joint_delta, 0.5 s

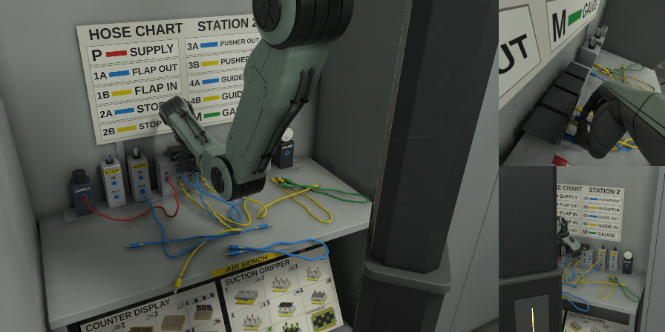R joints 40 22 80 -23 -91 101, 495 -441 87, 38 -2 -92, -70 -66 -27, 0, tips 22 44 128, 24 68 131, 8 55 75, -14 52 67. Torso joints 761. Base. Camera -57 642 733, 28 -84 -46, -95 -32 0

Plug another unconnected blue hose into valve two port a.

R498534450500515508500t504525484i505476483m500500500r500500500 B500500500
